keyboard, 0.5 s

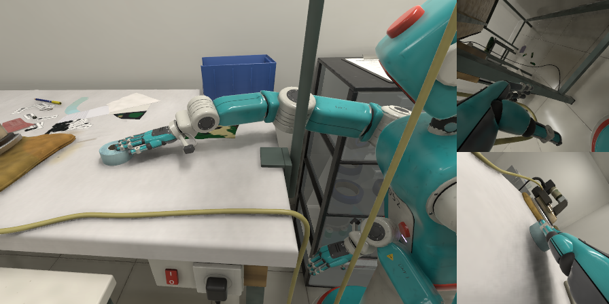R -187 289 440, -40 91 -6, -91 -41 -11, 21, tips 37 69 49, 18 97 62, 2 102 66, -12 98 62, -26 81 56. L 221 546 347, 0 100 0, 100 0 -8, 63, tips 10 8 81, 14 -69 82, 3 -70 83, -8 -70 80, -19 -69 68. Camera 1058, -2 52 85, 100 3 0

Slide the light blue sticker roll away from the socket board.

R> d28 r7 i1 q3 l8 x3 index 1 -1 -1 middle 1 0 0 ring 0 -3 3
